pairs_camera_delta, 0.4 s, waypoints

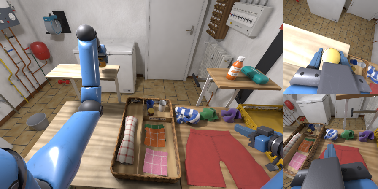R 430 151 548, -26 -17 95, 95 -20 22, 0. L -239 -200 730, -5 22 97, 100 -6 6, 53. Base. Head 13 41. Camera 761, 0 -75 -66

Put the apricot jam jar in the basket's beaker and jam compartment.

R: position x=+0 y=+0 z=+0 grip=+3 | L: position x=+155 y=+5 z=+11 rotation rx=+0.3 ry=+5.1 rz=+4.4 grip=-5 | base forward=+0 left=+0 turn_left=+0.0
